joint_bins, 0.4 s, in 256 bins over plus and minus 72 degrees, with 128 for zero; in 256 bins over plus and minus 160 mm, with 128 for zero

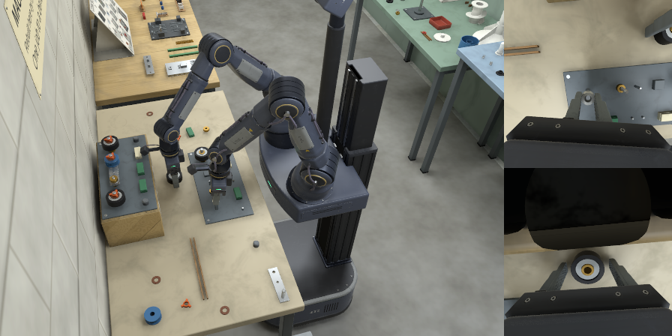R joints -24 52 -12 89 -14 46 26, 507 -69 14, 0 0 -100, 0 -100 0, 79. L joints -31 28 -16 122 -24 32 26, 388 118 65, 12 -2 -99, -18 -98 0, 23. Torso joints 530. Camera 551 1184 1304, -18 -68 -71, -97 26 0

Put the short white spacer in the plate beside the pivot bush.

128 128 128 128 128 128 128 184 130 137 126 130 126 117 130 1 128
